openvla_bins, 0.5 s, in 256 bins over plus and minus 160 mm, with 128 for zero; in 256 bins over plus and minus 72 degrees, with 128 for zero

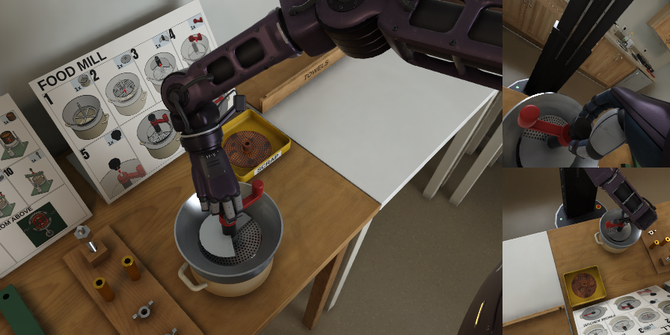R -41 62 702, 0 61 79, 40 73 -56, 32, tips 13 15 105, 20 60 105, 6 59 105, -8 34 55, -18 33 50. Base. Camera 804, 0 -61 -79

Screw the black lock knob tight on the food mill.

128 128 128 128 128 128 42 129 145 124 127 120 127 127 122 126 128 128 125 129 128 125 128 128 128
